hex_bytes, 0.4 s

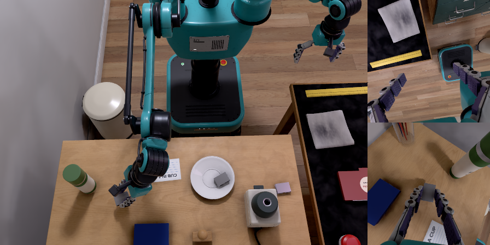R -220 973 206, -48 86 -16, -37 -3 93, 31. L 444 921 682, 0 100 0, -100 0 -2, 116. Camera 1040, -3 90 43, 100 3 0

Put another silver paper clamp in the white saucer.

43A7D45957627FF7B3D0D8037FC803800800801000
